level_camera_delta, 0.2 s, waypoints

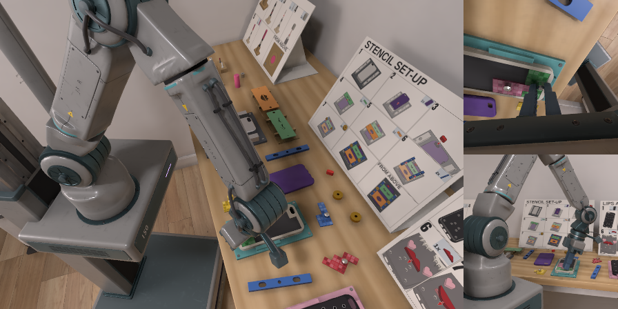R -44 606 315, -21 94 27, -79 0 -61, 11. Camera 644, -8 73 68, 99 11 0

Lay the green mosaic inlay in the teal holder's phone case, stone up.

R500501500500500500515
